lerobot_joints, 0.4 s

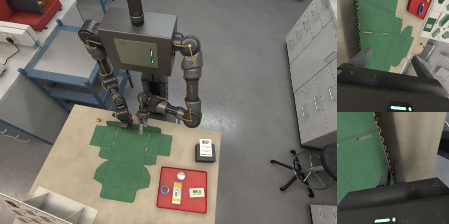R joints 1 4 -38 106 9 -101 -63, 357 -86 875, 6 0 -100, -100 -5 -6, 15. L joints 44 17 -99 123 -12 -109 22, 393 50 1003, 72 4 -70, 70 3 72, 110. Torso joints 935. Base. Camera 755 279 2036, -44 -8 -89, -19 98 0
{"right_j1.pos": 0.5, "right_j2.pos": 4.4, "right_j3.pos": -38.4, "right_j4.pos": 105.7, "right_j5.pos": 8.8, "right_j6.pos": -100.6, "right_j7.pos": -62.8, "right_grip.pos": 13, "left_j1.pos": 43.9, "left_j2.pos": 17.0, "left_j3.pos": -98.7, "left_j4.pos": 122.6, "left_j5.pos": -12.4, "left_j6.pos": -108.8, "left_j7.pos": 22.2, "left_grip.pos": 100, "t1.pos": 934.5, "forward.pos": 0.0, "left.pos": 0.0, "turn_left.pos": 0.0}

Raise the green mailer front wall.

{"right_j1.pos": -0.6, "right_j2.pos": 4.1, "right_j3.pos": -38.0, "right_j4.pos": 106.4, "right_j5.pos": 9.4, "right_j6.pos": -102.6, "right_j7.pos": -63.8, "right_grip.pos": 7, "left_j1.pos": 43.9, "left_j2.pos": 17.0, "left_j3.pos": -98.6, "left_j4.pos": 122.6, "left_j5.pos": -12.3, "left_j6.pos": -108.7, "left_j7.pos": 22.1, "left_grip.pos": 100, "t1.pos": 934.4, "forward.pos": 0.0, "left.pos": 0.0, "turn_left.pos": 0.0}
